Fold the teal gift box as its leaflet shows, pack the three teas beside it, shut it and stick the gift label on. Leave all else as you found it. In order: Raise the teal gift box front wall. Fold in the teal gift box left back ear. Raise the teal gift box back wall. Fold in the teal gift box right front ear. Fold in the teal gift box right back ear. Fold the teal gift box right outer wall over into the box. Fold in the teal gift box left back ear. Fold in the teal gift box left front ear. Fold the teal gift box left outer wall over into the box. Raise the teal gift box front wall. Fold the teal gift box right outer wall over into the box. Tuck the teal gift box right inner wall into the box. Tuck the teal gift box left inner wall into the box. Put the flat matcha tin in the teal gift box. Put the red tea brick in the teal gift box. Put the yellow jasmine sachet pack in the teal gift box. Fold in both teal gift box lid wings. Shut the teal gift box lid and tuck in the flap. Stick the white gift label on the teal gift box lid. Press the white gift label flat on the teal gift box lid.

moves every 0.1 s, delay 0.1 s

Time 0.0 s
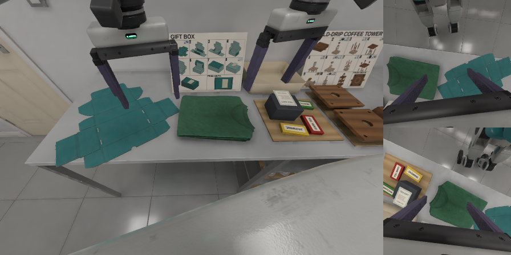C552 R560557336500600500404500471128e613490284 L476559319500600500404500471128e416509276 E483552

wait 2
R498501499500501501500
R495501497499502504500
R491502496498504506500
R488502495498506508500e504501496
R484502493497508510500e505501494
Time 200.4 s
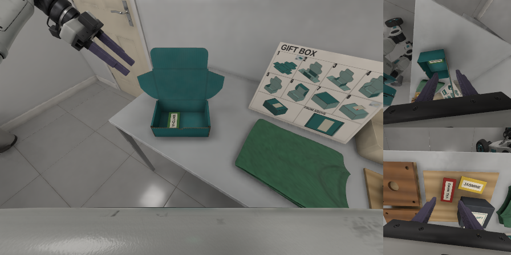C554 R686594221510599514422499563070e618544174 L445564364562579500500500600057e401530292 E500554

hold
hold
R502512501500500500505
R503524502
R503533501
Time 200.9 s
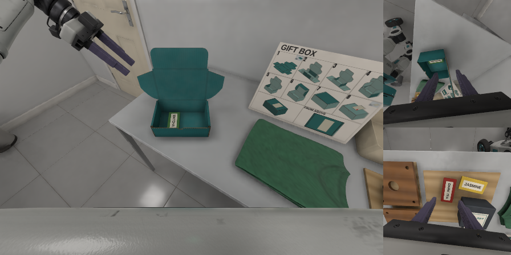C554 R686596221511599513422500563070e618545174 L445564364562579500500500600057e402530292 E500554

R501536500500501500497
R499534500
R499529500
R499522500e496512501
R499514500
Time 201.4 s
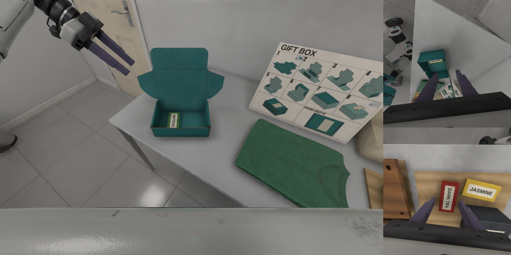C554 R687614221510599513423500563072e617551174 L445564364562579500500500600057e401530292 E500554

R500507500
R500502500
hold
R500500500500500500460
R500500500500500500460
R500500500500500500460
hold
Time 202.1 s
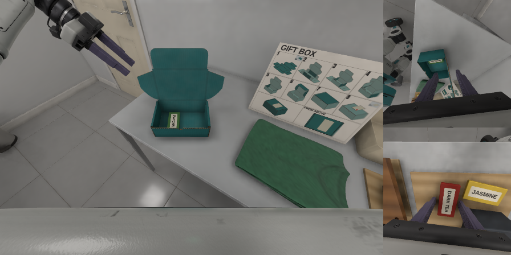C554 R686618221511599513423500563072e616553174 L445565364562579500500500600057e401531292 E500554

R501500500500500499460
R500500500500500499490
R500500500500500500490
R500500500500500500490
hold
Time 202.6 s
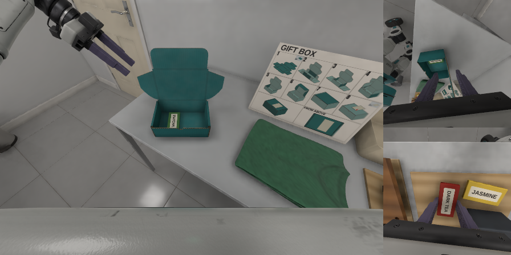C554 R686618221511599513423500563054e616553174 L445565364562579500500500600057e401531292 E500554

hold
hold
hold
R500486500
R500469500
R499452501
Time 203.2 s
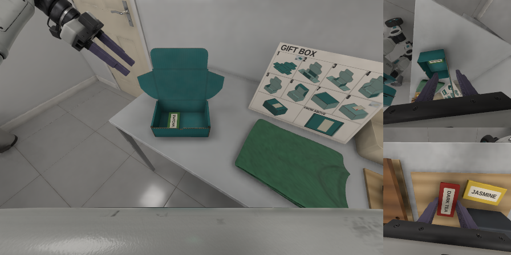C554 R686616221511598513423500563054e616552174 L445565364562579500500500600057e401531292 E500554

R497442503
R486449514e505486501
R473464527
R463483536500498501500
R456496541500496501500
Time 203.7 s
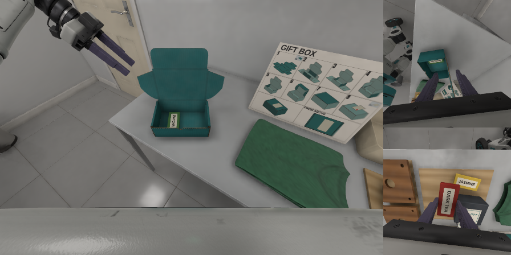C554 R680590228512598513423501563054e618544173 L445564364562579500500500600057e401530292 E500554

R454501543501495501500
R453501544501493501500e507504509
R453500545501492501500e511503513
R453501545501492501500e514502517
R453501544501492501500e517500522
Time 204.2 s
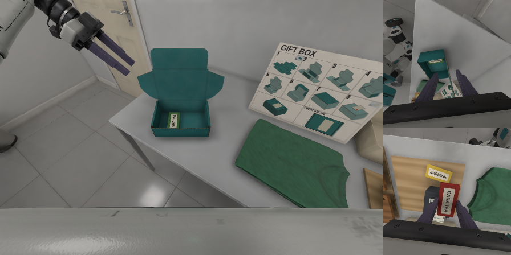C554 R655589250510598514416501555054e620545176 L445564364562579500500500600057e401530292 E500554

R454501543500492501500
R454501543500492501500
R454500543501493501500
R454499543501493501500e522492543
R455499543501492501500
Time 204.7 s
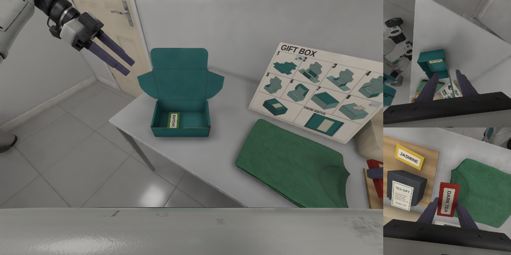C554 R630589274508599515409501542054e632541192 L445565364562579500500500600057e401530292 E500554

R455500543501492501500
R453501543500492501500
R453501544500492501500
R454501544501493501500
R453500542501493501500
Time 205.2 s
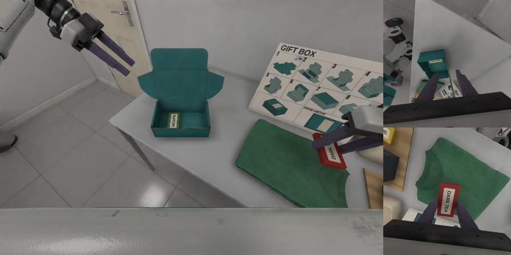C554 R605590297505599516404500529054e640533224 L445565364562579500500500600057e401531292 E500554

R451498540501492500500
R449498539501492500500
R449499539501493501500e477487560
R449501538501493501500e472487556
R449501537501492500500e468489552
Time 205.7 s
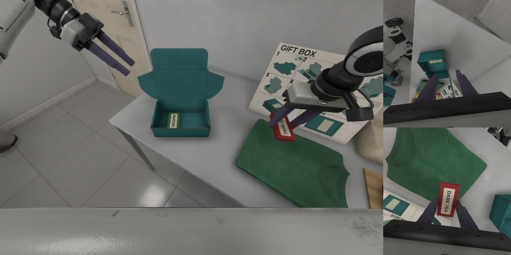C554 R577590319503599516401500515054e633526260 L445565364562579500500500600057e401531292 E500554

R448501536501492501500
R446502534501493501500
R444502526501494501500
R442501517501496500500
R440501511e454496531
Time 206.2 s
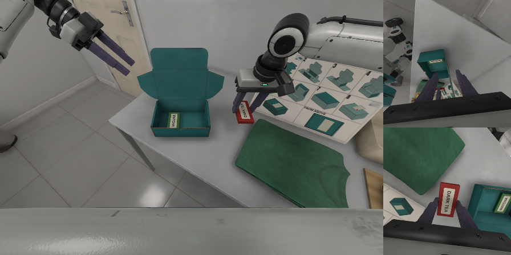C554 R548591336500599516400500502054e611522286 L445564364562579500500500600057e401530292 E500554

R438502509e451495527
R438502509
R439503509
R444510510
R454516510
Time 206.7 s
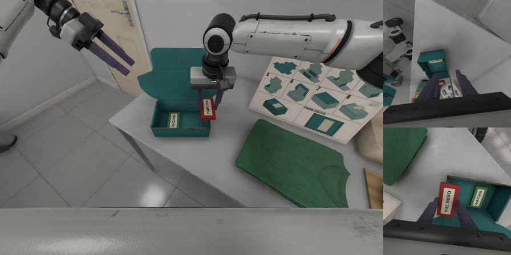C554 R514592341501599516400501500054e583522301 L445564364562579500500500600057e401530292 E500554

R474512507
hold
R501500501
hold
R500503501
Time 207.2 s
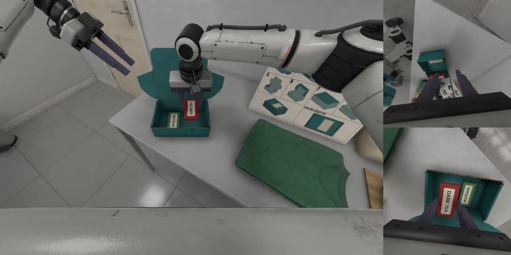C554 R501597344500599517400500500054e570525304 L445564364562579500500500600057e401530292 E500554

R500518501e500505500
R500534500
R500541501
R500540502
R500531501
